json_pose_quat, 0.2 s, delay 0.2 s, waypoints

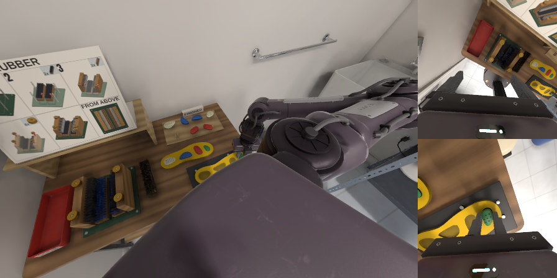R 199 -412 842, 0 0 -100, -72 -70 0, 24. L 523 232 1221, 0 0 -100, 0 -100 0, 110. Base. Head -49 54. Camera 102 -56 1448, 38 -44 -82, -75 -66 0
{"right": {"position": [0.199, -0.412, 0.842], "rotation": [0.002, -0.922, 0.388, 0.000], "gripper": 0.024}, "left": {"position": [0.523, 0.232, 1.221], "rotation": [0.000, -1.000, 0.000, 0.001], "gripper": 0.110}, "base": [0.000, 0.000, 0.000], "head": [-0.851, 0.951]}

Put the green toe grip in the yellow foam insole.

{"right": {"position": [0.199, -0.413, 0.835], "gripper": 0.018}, "left": {"position": [0.523, 0.232, 1.220], "rotation": [0.000, -1.000, 0.000, 0.000]}}
